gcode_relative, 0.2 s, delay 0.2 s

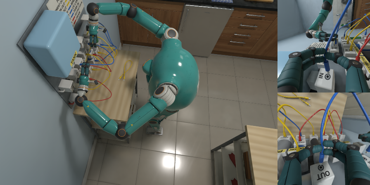R 529 -50 1222, 7 37 -92, -15 92 36, 0, tips 0 -11 130, 12 6 131, -12 5 131. L 520 121 1253, 7 -96 26, 19 -24 -95, 0, tips 0 11 130, 12 -4 131, -12 -5 132. Base. Camera 104 743 2109, 7 -48 -88, -99 -15 0

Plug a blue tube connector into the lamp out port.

T1 G91 G1 X3.7 Y0.1 Z0.0 A-0.1 B-0.4 C0.5 S0.0
